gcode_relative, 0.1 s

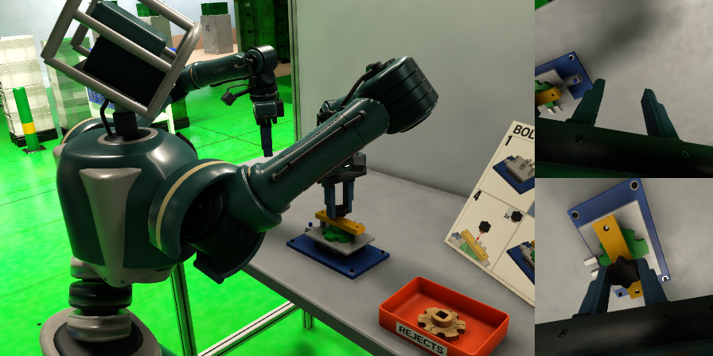R 407 -143 108, 0 0 -100, -98 18 0, 33. L 398 80 203, 0 0 -100, 56 83 0, 47. Base. Camera -275 -760 555, 58 73 -37, 76 -64 -6

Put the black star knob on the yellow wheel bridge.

T1 G91 G1 X0.0 Y0.0 Z0.0 A0.0 B0.0 C-0.2 S52.5
